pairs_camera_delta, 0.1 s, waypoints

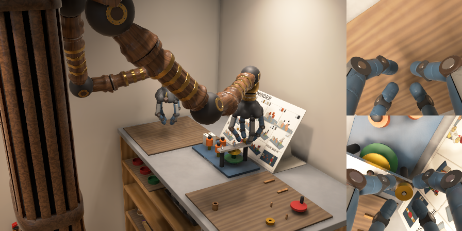R 322 97 1676, 1 93 36, 99 -6 12, 43, tips 0 -31 179, 31 0 179, 0 31 179, -31 0 178. L -25 23 1925, 1 93 36, -75 24 -61, 33, tips 0 26 178, 27 0 179, 0 -26 178, -27 0 179. Base. Camera 826, -1 -93 -36

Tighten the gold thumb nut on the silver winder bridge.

R: position x=+1 y=+1 z=-1 rotation rx=-0.5 ry=-43.6 rz=-16.6 grip=-1 thumb thumb_x=+0 thumb_y=+0 thumb_z=+1 index index_x=-1 index_y=+0 index_z=+0 middle middle_x=+0 middle_y=-1 middle_z=+0 ring ring_x=+1 ring_y=+0 ring_z=-1 | L: position x=+0 y=+0 z=-1 rotation rx=+0.4 ry=-0.6 rz=-0.2 thumb thumb_x=+0 thumb_y=+0 thumb_z=+0 index index_x=+0 index_y=+0 index_z=+1 middle middle_x=-1 middle_y=-1 middle_z=-1 ring ring_x=+1 ring_y=+0 ring_z=+0 | base forward=+0 left=+0 turn_left=+0.0
